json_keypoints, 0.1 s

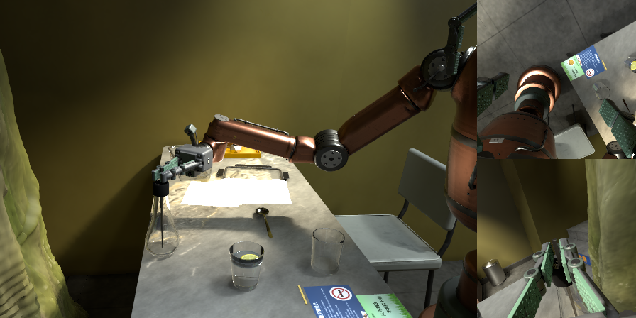R 590 -747 967, 98 21 -2, 21 -98 0, 14. L 505 -75 1271, 0 0 -100, 0 -100 0, 138. Camera 1224 -25 1329, -76 -57 -31, -61 79 4
{"right": {"points": [472.5, -771.9, 969.1, 586.4, -730.6, 967.2, 593.4, -763.8, 967.3]}, "left": {"points": [505.2, -75.0, 1391.3, 505.1, -153.8, 1271.2, 504.8, 4.2, 1271.5]}}

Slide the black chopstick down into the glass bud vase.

{"right": {"points": [472.7, -772.4, 969.4, 585.2, -724.2, 967.6, 595.1, -771.2, 967.7]}, "left": {"points": [505.2, -74.8, 1391.3, 505.1, -153.6, 1271.2, 504.8, 4.4, 1271.5]}}
